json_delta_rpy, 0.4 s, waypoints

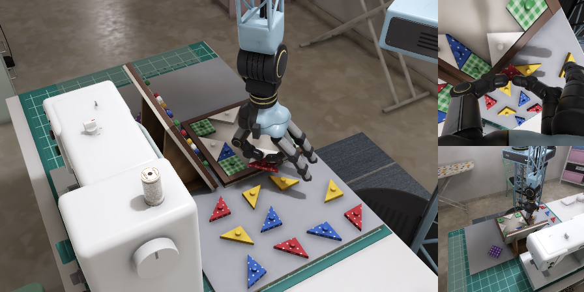R 347 321 81, -7 -2 -100, -97 -22 7, 5, tips 0 -17 158, 30 108 169, 0 12 161, -30 108 169. Camera 7 1019 863, 41 -60 -69, -84 -55 -2

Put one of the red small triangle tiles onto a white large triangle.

{"arm": {"position": {"x": 141.4, "y": -34.8, "z": -3.2}, "rotation": {"roll": 0.4, "pitch": 0.3, "yaw": -0.4}, "grip": 0.00, "thumb": {"thumb_x": 0.0, "thumb_y": 2.3, "thumb_z": -1.2}, "index": {"index_x": 0.0, "index_y": 0.5, "index_z": -0.2}, "middle": {"middle_x": 0.0, "middle_y": -3.0, "middle_z": -2.6}, "ring": {"ring_x": 0.0, "ring_y": -0.3, "ring_z": 0.2}}}
